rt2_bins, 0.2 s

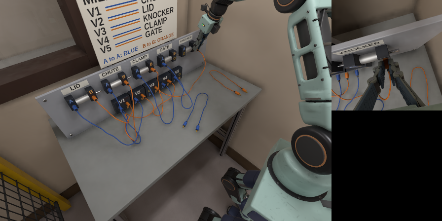R 624 -394 995, 41 -7 -91, -17 -99 0, 12. Camera 178 384 1420, 46 -51 -72, -77 -64 -4

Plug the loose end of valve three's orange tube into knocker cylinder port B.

0 127 128 128 128 128 128 255
